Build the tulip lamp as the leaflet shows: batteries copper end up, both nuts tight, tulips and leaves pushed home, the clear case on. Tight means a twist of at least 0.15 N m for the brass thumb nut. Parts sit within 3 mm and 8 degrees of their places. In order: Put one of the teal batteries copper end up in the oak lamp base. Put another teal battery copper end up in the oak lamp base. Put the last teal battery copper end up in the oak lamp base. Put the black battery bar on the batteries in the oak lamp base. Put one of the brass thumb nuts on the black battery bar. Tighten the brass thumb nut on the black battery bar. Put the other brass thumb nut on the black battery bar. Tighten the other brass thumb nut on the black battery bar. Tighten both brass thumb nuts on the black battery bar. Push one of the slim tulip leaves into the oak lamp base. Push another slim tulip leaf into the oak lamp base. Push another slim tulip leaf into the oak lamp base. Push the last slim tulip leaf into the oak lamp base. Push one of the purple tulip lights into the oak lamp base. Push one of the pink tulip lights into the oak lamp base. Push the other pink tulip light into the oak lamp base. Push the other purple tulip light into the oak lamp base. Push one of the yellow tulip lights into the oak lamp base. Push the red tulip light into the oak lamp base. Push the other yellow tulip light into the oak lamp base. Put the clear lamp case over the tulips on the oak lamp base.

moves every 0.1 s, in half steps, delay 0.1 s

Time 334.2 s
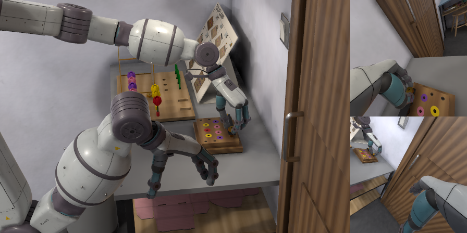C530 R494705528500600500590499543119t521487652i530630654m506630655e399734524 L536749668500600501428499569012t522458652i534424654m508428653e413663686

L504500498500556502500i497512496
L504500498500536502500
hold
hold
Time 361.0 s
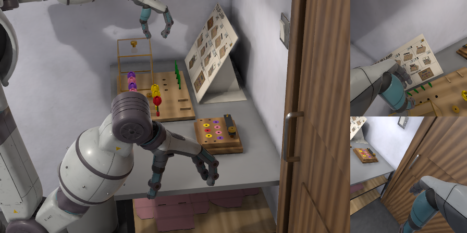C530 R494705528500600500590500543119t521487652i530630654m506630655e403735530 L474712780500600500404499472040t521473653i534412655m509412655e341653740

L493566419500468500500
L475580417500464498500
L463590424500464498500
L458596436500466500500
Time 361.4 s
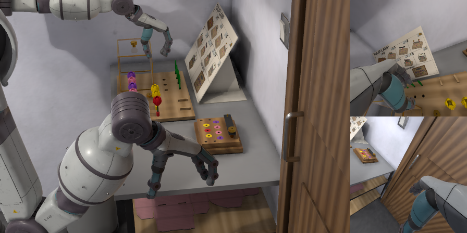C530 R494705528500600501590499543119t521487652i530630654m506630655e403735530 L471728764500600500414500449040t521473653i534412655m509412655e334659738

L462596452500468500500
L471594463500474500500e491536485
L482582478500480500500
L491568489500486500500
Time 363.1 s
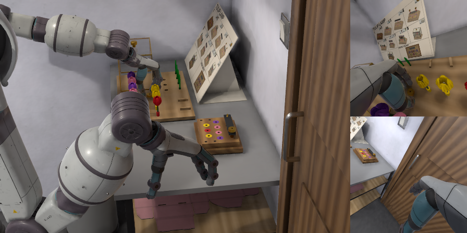C530 R494705528500600501590499543119t521487652i530630654m506630655e403735530 L464758755500600500429500429030t521468653i534418655m509417655e334673732

L500508500t500497500i500506500m500505500
L500504500t500496500i500506500m500505500
Lt500496500i500506500m500505500
Lt500496500i500506500m500505500
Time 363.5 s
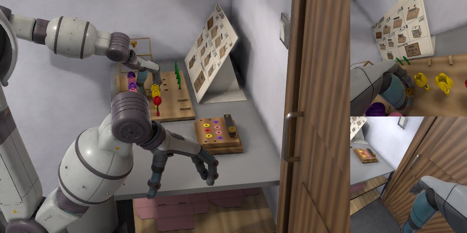C530 R494705528500600501590499543119t521487652i530630654m506630655e403735530 L464760755500600500429500429020t521464653i534425655m509423655e334673731

Lt500496500i500507500m500506500
Lt500498499i499502499m500501499
Lt500494498i499503498m500502498
Lt501489497i499503498m500503497
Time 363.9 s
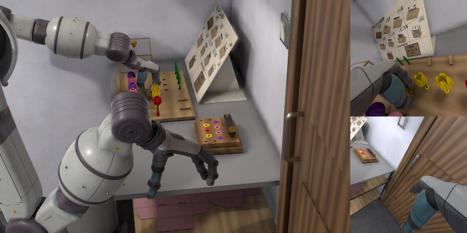C530 R494705528500600501590499543119t521487652i530630654m506630655e403735530 L464760755500600500429500429016t521464653i534429655m509426655e334673731

L500498502i499504498m500504498
L500486500i499505499
L500472500m500505499
L502454498
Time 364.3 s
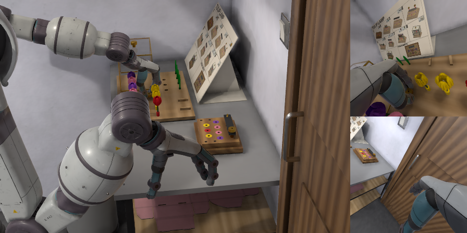C530 R494705528500600501590499543119t521487652i530630654m506630655e403735530 L464758755500600500429500429014t522462653i534428655m509426654e333672732

L507440495e497472514
L517424487e505470514
L528416474
L546416458
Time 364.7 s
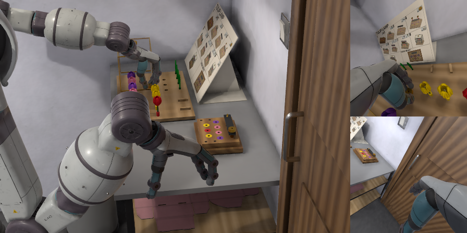C530 R493705528500600501590499543119t521487652i530630654m506630655e403735530 L466745754500600500429501429014t522462653i534428655m509426655e334667734

L561424443
L577438431
L585454423e586520484
L590470418e594524478
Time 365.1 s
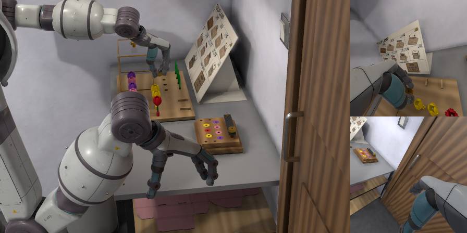C530 R493705528500600500590499543119t521487652i530630654m506630655e403735530 L480730741500600500429500429014t522462653i534428655m509426655e347670732

L592480418e597526471
L590492416e600530463
L592494416e598526459
L592504416e599526453
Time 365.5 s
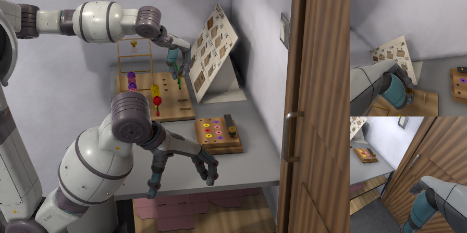C530 R494705528500600500590499543119t521487652i530630654m506630655e403735530 L499726724500600500429500429014t522462653i534428655m509426655e368675725

L592510416e597524447
L590516416e596520442
L588522418e592518440
L579534425e582518439
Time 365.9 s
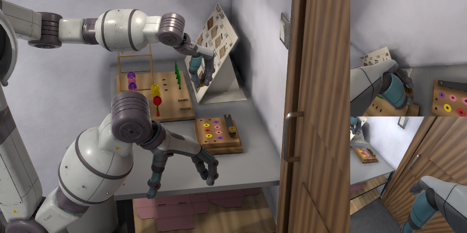C530 R494705528500600500590499543119t521487652i530630654m506630655e402735530 L518729707499600500429499429014t522462653i534428655m509426655e389680714

L570538436e569518442
L553544451e549516450
L535550467
L518542484
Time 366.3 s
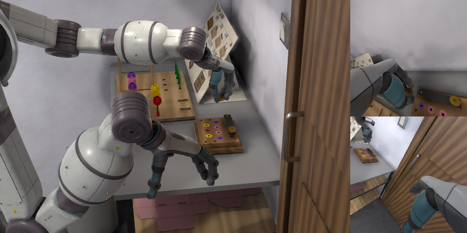C530 R494705527500600500590500543119t521487652i530630654m506630655e403735530 L531737694499600500429499429014t522462653i534428655m509426655e401683703

L505534494
L500522502
L500510502
L500504500
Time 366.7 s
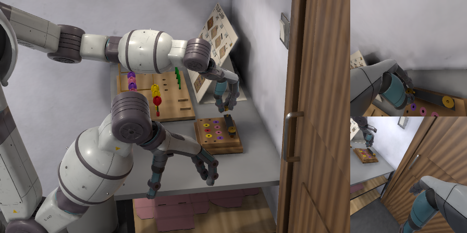C530 R494705528500600501590499543119t521487652i530630654m506630655e403735530 L533743693499600500429500429014t522462653i534428655m509426655e401685701

hold
hold
hold
hold
hold
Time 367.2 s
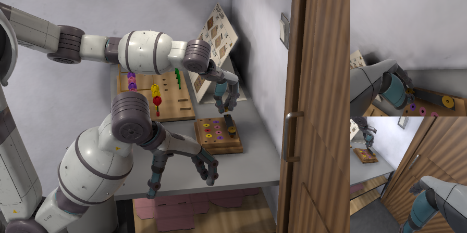C530 R494705528500600501590499543119t521487652i530630654m506630655e402735530 L533744693500600500429500429014t522462653i534428655m509426655e401685701

L502500500
L504502498
L508504499
L510504497
L508504499
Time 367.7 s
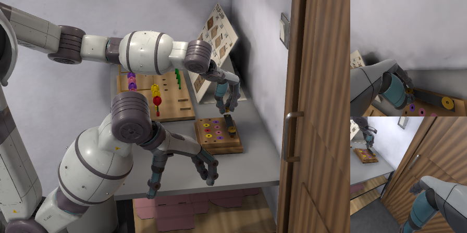C530 R494705528500600501590499543119t521487652i530630654m506630655e402735530 L534744693500600500429500429014t522462653i534428655m509426655e402685700

L504506498
L500508500
L498508500
L498506502
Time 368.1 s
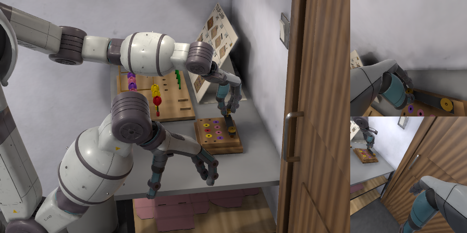C530 R494705528500600501590499543119t521487652i530630654m506630655e402735530 L535746692500600500429500430014t522462653i534428655m509426655e403685699

L500506500
L500506500
L500506500
L500508500
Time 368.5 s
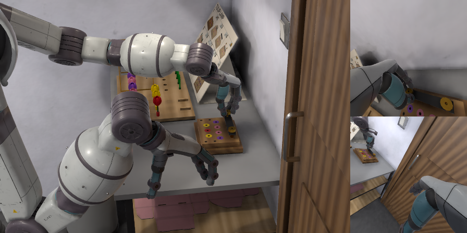C530 R494705528500600501590499543119t521487652i530630654m506630655e402735530 L535747692500600500429500429014t522462653i534428655m509426655e403686699

L500498500
hold
hold
hold
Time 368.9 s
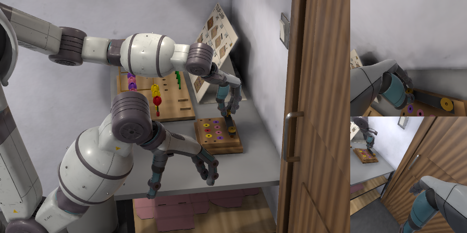C530 R494705528500600501590499543119t521487652i530630654m506630655e403735530 L535746692500600500429500429014t522462653i534428655m509426655e403686699

hold
L500500500
L500498500
L500494500
